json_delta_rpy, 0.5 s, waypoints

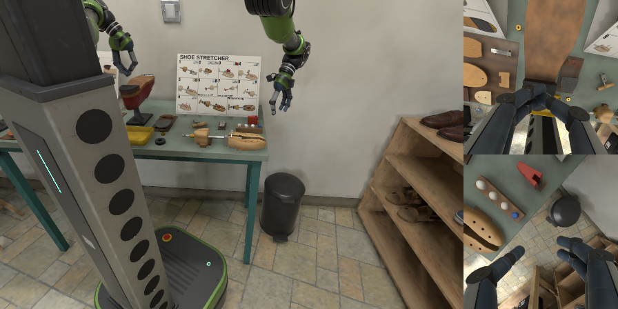R 568 -228 909, -1 0 -100, 97 -24 -1, 50, tips 0 -34 146, 12 33 146, -12 33 146. L 310 366 1026, 0 0 -100, 54 -84 0, 0, tips 0 0 142, 12 0 145, -12 -2 145. Base. Camera -292 -503 1265, 72 42 -56, 52 -86 2

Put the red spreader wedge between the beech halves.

{"right": {"position": {"x": 7.2, "y": 34.2, "z": -11.7}, "rotation": {"roll": 0.1, "pitch": -0.1, "yaw": -36.3}, "grip": 0.40, "thumb": {"thumb_x": 0.0, "thumb_y": -0.4, "thumb_z": -0.5}, "index": {"index_x": 0.0, "index_y": -0.2, "index_z": 0.1}, "middle": {"middle_x": 0.0, "middle_y": 0.7, "middle_z": 0.1}}, "left": {"position": {"x": -0.1, "y": -0.1, "z": 0.1}, "thumb": {"thumb_x": 0.0, "thumb_y": -19.5, "thumb_z": -12.7}, "index": {"index_x": 0.0, "index_y": 17.3, "index_z": -9.8}, "middle": {"middle_x": 0.0, "middle_y": 16.5, "middle_z": -8.9}}, "base": {"forward": 0.0, "left": -0.2, "turn_left": 0.0}}
